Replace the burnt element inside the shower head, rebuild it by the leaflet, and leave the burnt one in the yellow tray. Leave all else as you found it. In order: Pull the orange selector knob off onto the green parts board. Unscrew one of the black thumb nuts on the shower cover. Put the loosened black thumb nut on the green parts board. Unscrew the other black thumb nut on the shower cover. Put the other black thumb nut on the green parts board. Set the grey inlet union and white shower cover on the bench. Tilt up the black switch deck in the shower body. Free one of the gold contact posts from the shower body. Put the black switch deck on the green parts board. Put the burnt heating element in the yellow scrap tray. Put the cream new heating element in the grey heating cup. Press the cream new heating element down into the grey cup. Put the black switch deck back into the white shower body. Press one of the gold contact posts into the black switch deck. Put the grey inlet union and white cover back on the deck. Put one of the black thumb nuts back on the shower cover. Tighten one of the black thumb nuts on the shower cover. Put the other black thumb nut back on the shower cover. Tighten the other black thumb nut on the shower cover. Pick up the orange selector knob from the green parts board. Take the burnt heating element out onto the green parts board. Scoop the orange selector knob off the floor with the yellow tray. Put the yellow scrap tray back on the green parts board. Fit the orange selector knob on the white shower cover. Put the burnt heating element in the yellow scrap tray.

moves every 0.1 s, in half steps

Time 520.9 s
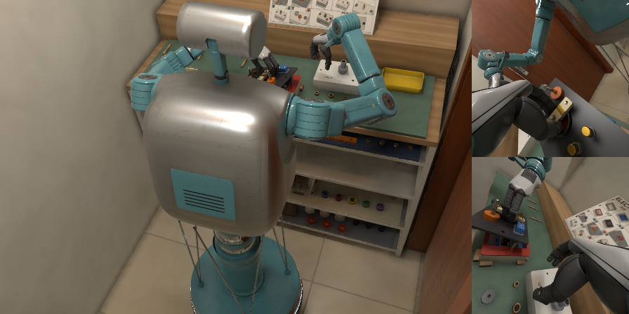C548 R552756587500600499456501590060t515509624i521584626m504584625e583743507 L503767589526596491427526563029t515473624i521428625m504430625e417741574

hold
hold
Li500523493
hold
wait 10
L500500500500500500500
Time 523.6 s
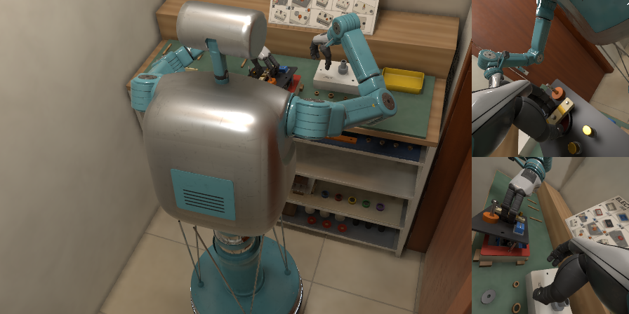C548 R552756587500600499456501590060t515509624i521584626m504584625e583743507 L503767589526596491427526563038t515478624i522424626m504426626e417741574

L500500500i500499500m500499500
Lt500502500i500501500
Lt500502500
Lt500503500
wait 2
L499502503t500503501
L497502504499500503500
L497500504t500504501
hold
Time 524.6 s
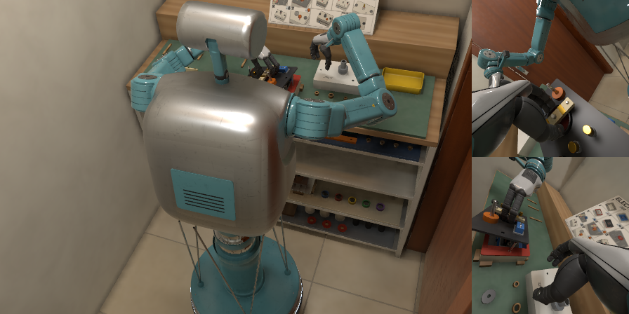C548 R552756587500600499456501590060t515509624i521584626m504584625e583743507 L503766589525596491426525563038t515478624i522424626m504425626e418740574

L498498501
L498496501t499506500
hold
L498498501t499505500
Lt500501500
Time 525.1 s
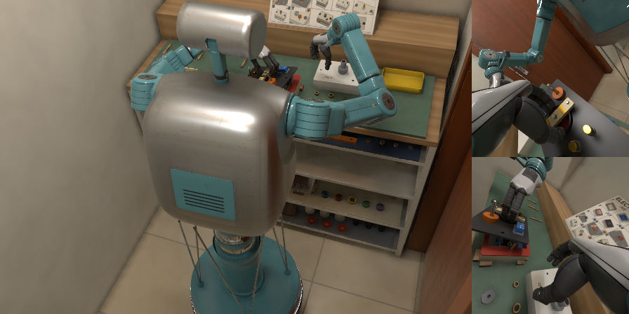C548 R552756587500600499456501590060t515509624i521584626m504584625e583743507 L503766589525596491426525563044t514484624i522424626m504425626e417740575

L500498500t501498501i499501500
hold
hold
Lt500499500
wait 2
Lt500505500i500495500m500495500
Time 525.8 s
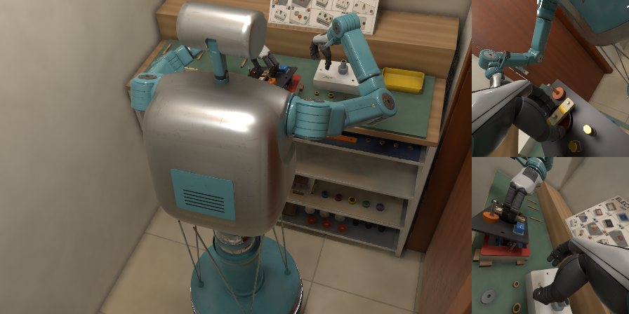C548 R552756587500600499456501590060t515509624i521584626m504584625e583743507 L503766589525596491426525563041t515481625i521425626m504425626e417740575

Lt500506500i500494500m500494500
hold
hold
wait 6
Lt500502500i500498500m500498500
L500502500499502498500
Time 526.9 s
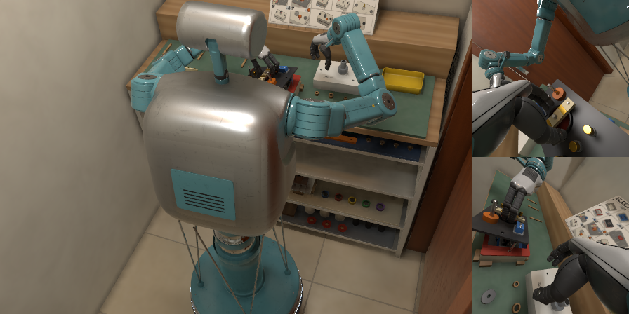C548 R552756587500600499456501590060t515509624i521584626m504584625e583743507 L503766589525596491427525563054t515488625i521418626m504419626e417740575

hold
L499502503498500496500
L499502503497500495500
L498504501497500495500
L498504501498500496500
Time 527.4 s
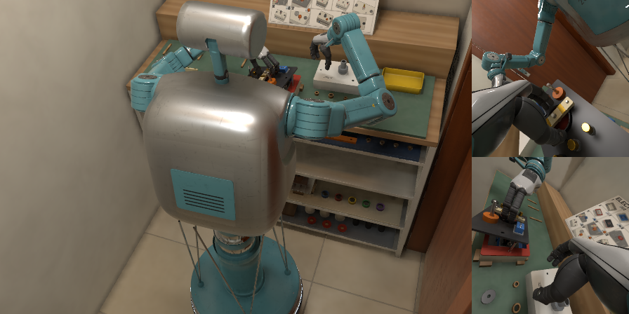C548 R552756587500600499456501590060t515509624i521584626m504584625e583743507 L503766590529595489428529563056t515489625i521418626m504418626e417741574

L501504502
L501504502499500498500
hold
L500502500
L500502500
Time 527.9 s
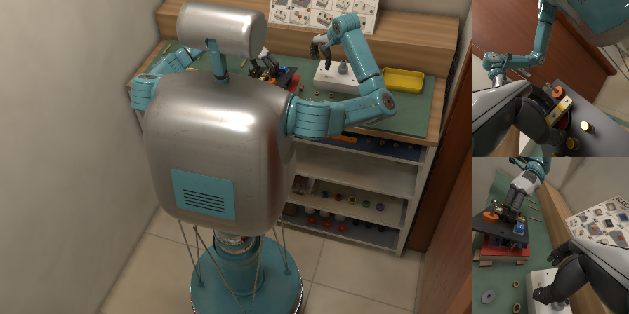C548 R552756587500600499456501590060t515509624i521584626m504584625e583743507 L503767590530595488428530563056t515489625i521418626m504418626e417742574

L499504498
L499504498
L499504498
L502504499
hold
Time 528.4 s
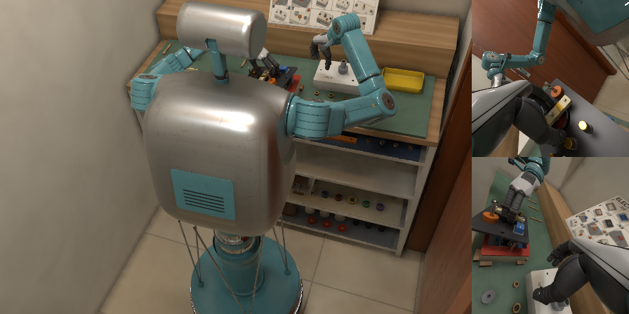C548 R552756587500600499456501590060t515509624i521584626m504584625e583743507 L503768590530595489428530563056t515489625i521418626m504418626e417742574

L502502499
L502502499
L502504499
hold
hold
L500500500t500499500
Lm501500500
Li500500499
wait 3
Lm500499500
L500502500499500498500i500500501
Lm499499500
L499502503499500498500m499500500
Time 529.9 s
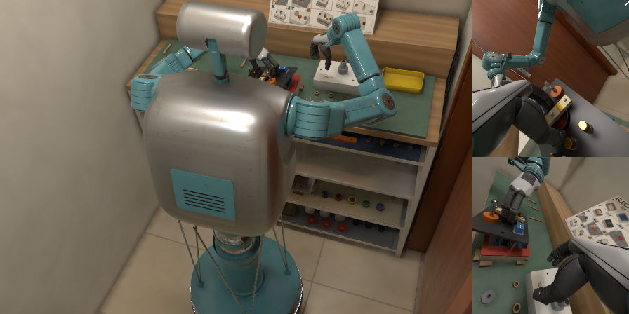C548 R552756587500600499456501590060t515509624i521584626m504584625e583743507 L503768590530595488428531563057t515489625i521417626m505417625e417743573

L501504502497500499500
L500504500t501500500
L500504500499500498500
hold
hold
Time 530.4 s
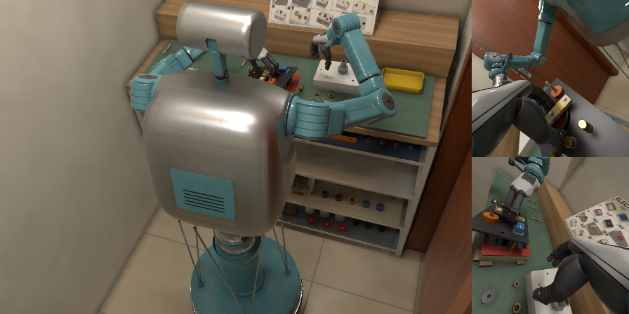C548 R552756587500600499456501590060t515509624i521584626m504584625e583743507 L503768590531594488429532562056t515488624i521418626m504417625e417743573

hold
Lt500501500
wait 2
Lt500495500i500504500m500505500
hold
Li500505500m500505500
Li500500499m500505500
Lm500505500
Lt500495500i500504500m500501500
Lt501485498i499511499m500504499
Lt502475496i499517498m501507498
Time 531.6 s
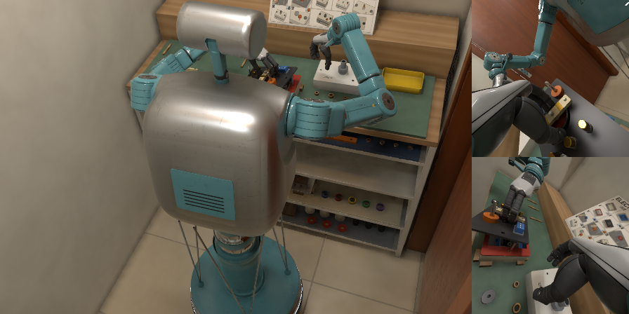C548 R552756587500600499456501590060t515509624i521584626m504584625e583743507 L503768590531594488429532562048t515485624i521421625m504424625e417743573

Lt502473494i499518496m501509497
Lt502472494i500519496m501510497
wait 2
L502502499
L502502499501502502500
L504500498
L504500498501500502500
hold
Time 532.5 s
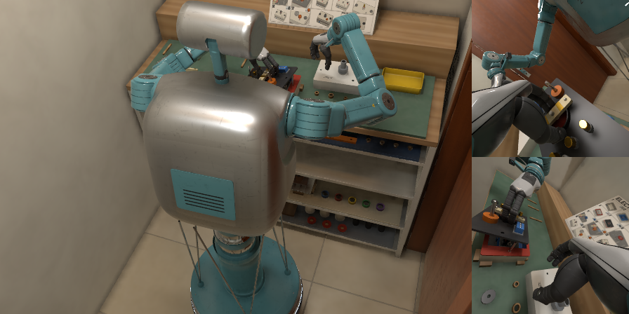C548 R552756587500600499456501590060t515509624i521584626m504584625e583743507 L503768590530595488428530563047t515485624i522422625m504424625e417742574

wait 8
L501500497
L501498497501500502500
L502498499502500504500
L502496499
L502496499501500502500
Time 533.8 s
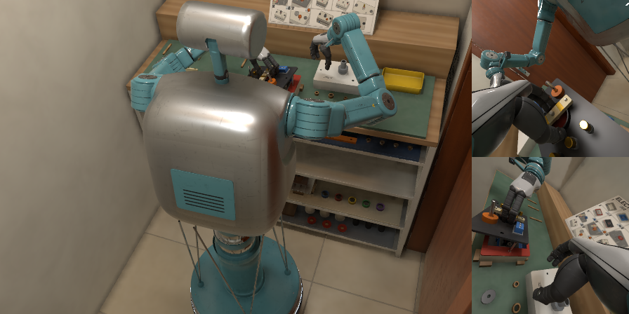C548 R552756587500600499456501590060t515509624i521584626m504584625e583743507 L503768590528595489428529563047t515485625i522422625m504425625e418742574

hold
hold
hold
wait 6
L500498500501500502500
L500496500502500504500t503472494i498518497
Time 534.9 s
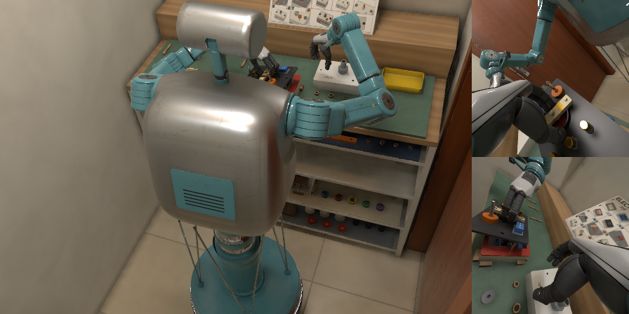C548 R552756587500600499456501590060t515509624i521584626m504584625e583743507 L503768590527596489427528563047t515485625i522422625m504425625e418742574

L502494499502500504500
L502494499502500504500
L502496499
hold
hold
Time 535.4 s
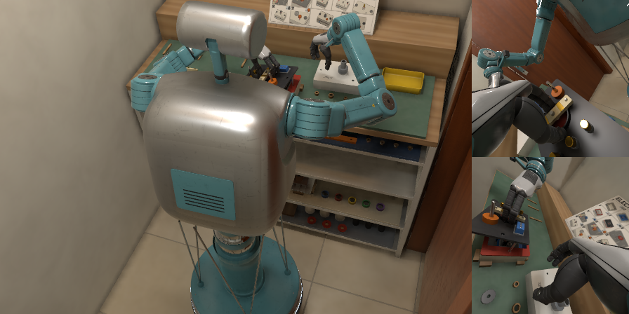C548 R552756587500600499456501590060t515509624i521584626m504584625e583743507 L503767590525596490427525563047t516485625i521422625m504425625e419740574

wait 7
L500496500499500503500
hold
L502494499501500502500
L501494497502500504500
L502494499502500504500
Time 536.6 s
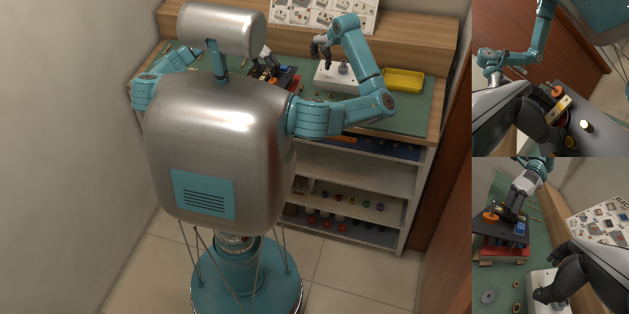C548 R552756587500600499456501590060t515509624i521584626m504584625e583743507 L504766589523597490426524563047t516485625i521422625m504425625e419740575

L500496500502500504500
L500496500
L501496497501500502500
hold
hold
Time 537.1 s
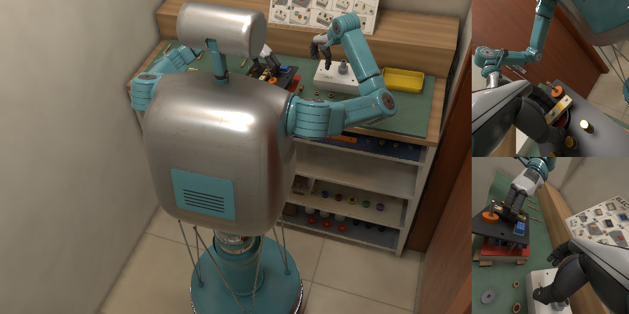C548 R552756587500600499456501590060t515509624i521584626m504584625e583743507 L504766589521597491426522564047t516485625i521422625m504425625e420739575

hold
hold
hold
Lt502472494i500518497m500508499
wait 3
L500500500501500502500
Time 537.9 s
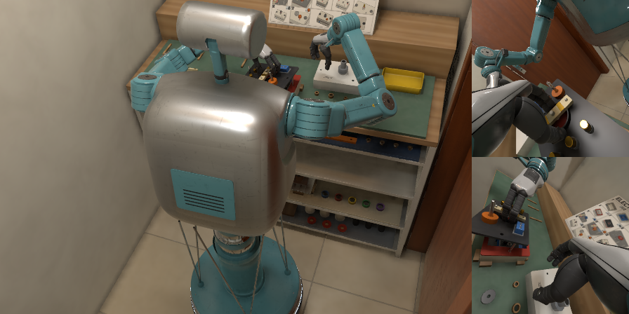C548 R552756587500600499456501590060t515509624i521584626m504584625e583743507 L504766589521597491426522564047t515485625i522422626m504424626e420739575

L502498499
L502496499502500504500
L502494499502500504500
L502494499502500504500
L502496499502500504500
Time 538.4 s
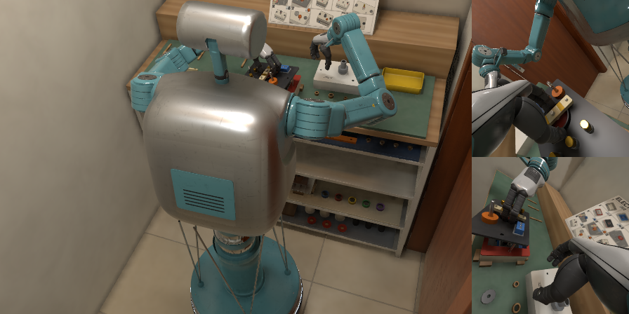C548 R552756587500600499456501590060t515509624i521584626m504584625e583743507 L504765589518598493426519564047t515485625i522422626m504425626e421738575

L500496500502500504500
L501496502
hold
hold
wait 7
L500498500501500502500
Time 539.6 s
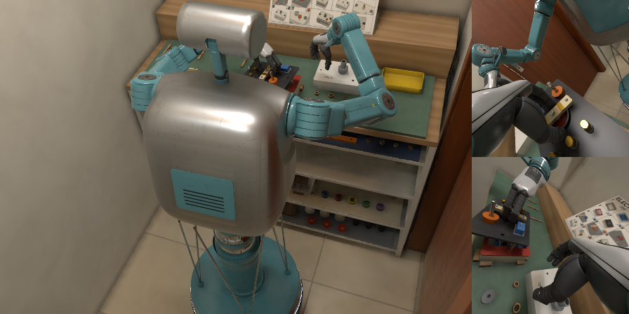C548 R552756587500600499456501590060t515509624i521584626m504584625e583743507 L504765589517598493425517564047t515485625i522422626m504424626e421737576

L500496500
L502496499502500504500
L502496499502500504500
L501496497502500504500
L501496497502500504500
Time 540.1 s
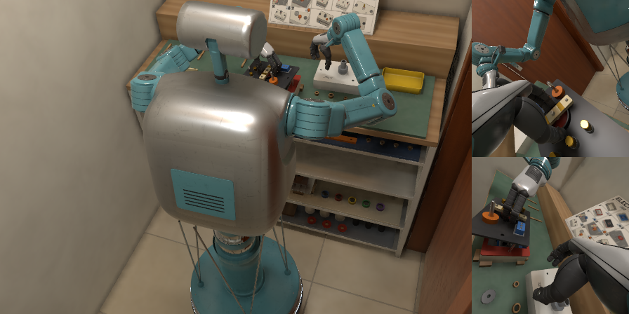C548 R552756587500600499456501590060t515509624i521584626m504584625e583743507 L504764589514599494425515564047t515485625i522422626m504424626e422736576

L501496497502500504500
L502496499500500504500
L502496499
hold
hold
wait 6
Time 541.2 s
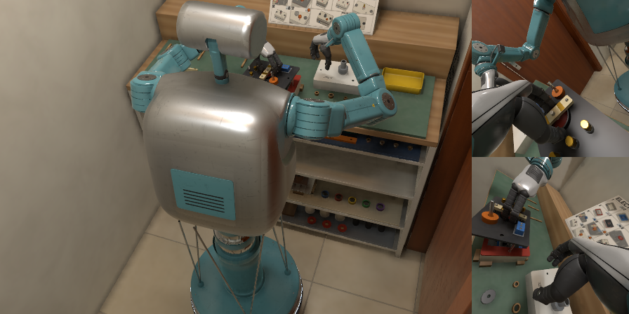C548 R552756587500600499456501590060t515509624i521584626m504584625e583743507 L504764589512599494425513564047t515485625i522422626m504424626e423735576

L500496500501500502500
hold
L502494499502500504500
L502496499502500504500
L502494499502500504500
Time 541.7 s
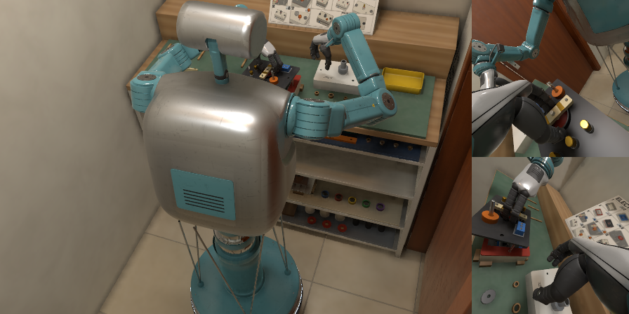C548 R552756587500600499456501590060t515509624i521584626m504584625e583743507 L505763589510599495424511564047t515485625i522422626m504424626e424734576

L500496500502500504500
L500496500502500504500
L500496500502500504500
hold
hold
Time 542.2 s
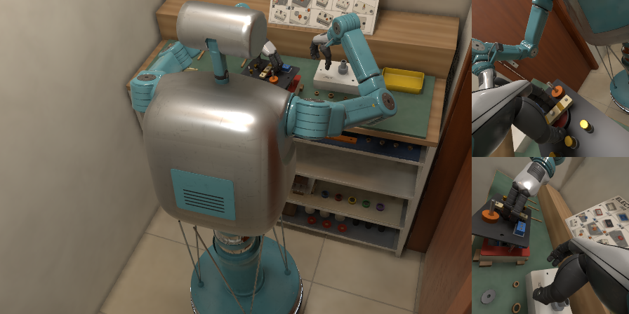C548 R552756587500600499456501590060t515509624i521584626m504584625e583743507 L505762589508600497424508565047t515485625i522422626m504424626e425733577

hold
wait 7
L500498500501500502500
L502496499502500504500
L503496496502500504500
L501496497502500504500
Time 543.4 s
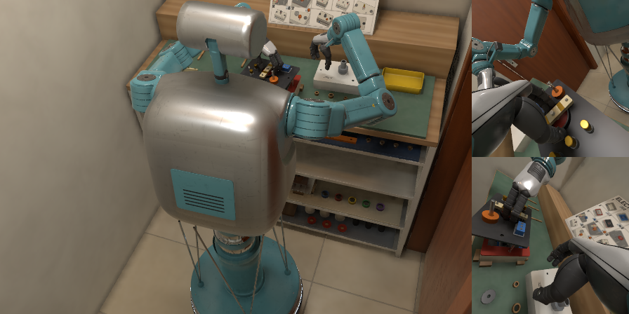C548 R552756587500600499456501590060t515509624i521584626m504584625e583743507 L505762589506600497424506565047t515485625i522422626m504424626e425732577

L502496499502500504500
L502496499502500504500
L502496499
L500496500501500502500
hold
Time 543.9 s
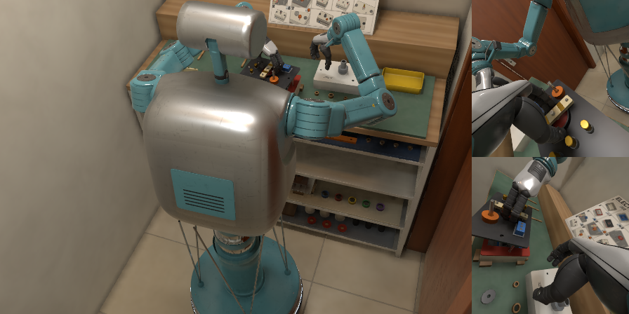C548 R552756587500600499456501590060t515509624i521584626m504584625e583743507 L505762589504600499424504565047t515485625i522422626m504424626e426731577

hold
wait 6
L500498500
L500496500
L500494500t502472493m500509497
L500492500
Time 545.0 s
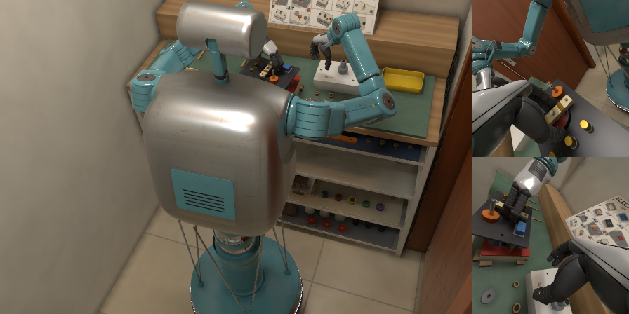C548 R552756587500600499456501590060t515509624i521584626m504584625e583743507 L505761589503600499424504565047t515485625i522422626m504424626e426731577

L500492500501500502500
L500492500
L502494499
L500494500
L500496500
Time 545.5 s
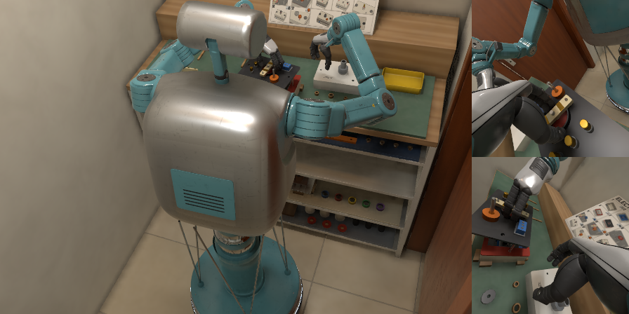C548 R552756587500600499456501590060t515509624i521584626m504584625e583743507 L505760589503600499424503565047t515485624i522422626m504424625e427730577

hold
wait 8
L500496500
L500492500
L500488500
L500488500
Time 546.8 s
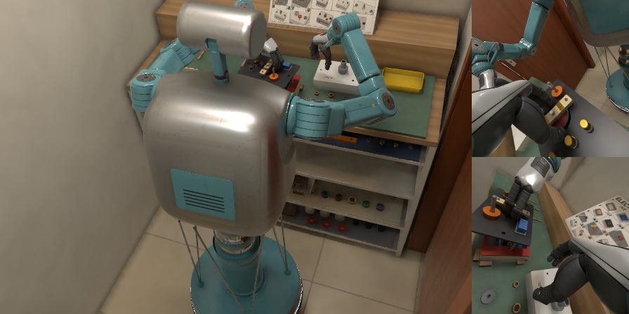C548 R552756587500600499456501590060t515509624i521584626m504584625e583743507 L505758589503600499424503565047t515485624i522422626m504424625e427730577

L501490502
L501492502
L500492500
L499492498
hold
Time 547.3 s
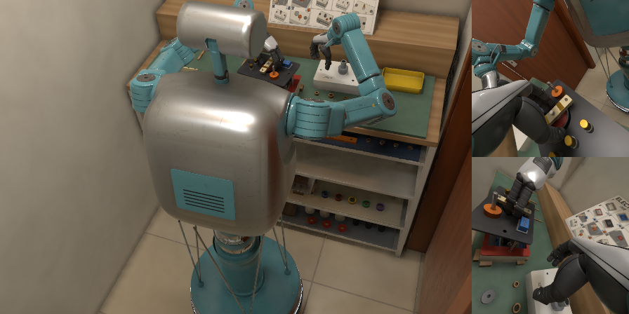C548 R552756587500600499456501590060t515509624i521584626m504584625e583743507 L505757589503600499424503565047t515485624i522422626m504424625e427729577

hold
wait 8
L492496506498498501500
L484494512499498503500
L473494522497496504500
L468494526498494505500
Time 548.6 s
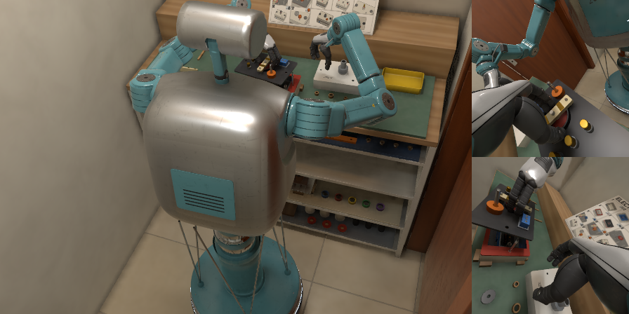C548 R552756587500600499456501590060t515509624i521584626m504584625e583743507 L502756591501600498423502563047t515485624i522422626m504424625e426728578

L465494530498492505500
L464492528498492505500
L464492528498494505500
L463492529500494504500e478486504
L462494527499494503500
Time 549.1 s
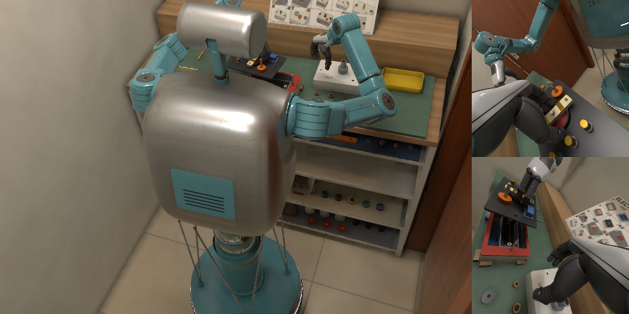C548 R552756587500600499456501590060t515509624i521584626m504584625e583743507 L492755599497600496419500558047t515485624i522422626m504424625e421726579

L461494525
L462496527500496500500
L461496529500494500500
L459498530
L459498530500496500500
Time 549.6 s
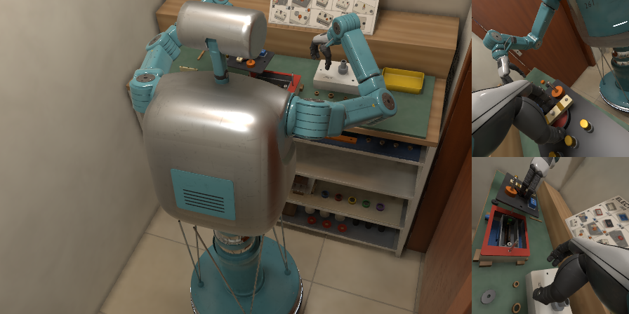C548 R552756587500600499456501590060t515509624i521584626m504584625e583743507 L482754606497600496416500555047t515485624i522422626m504424625e415725579

L461498529500496500500
L462498527501494502500
L462498527
L461498525500496500500
L461498525500496500500
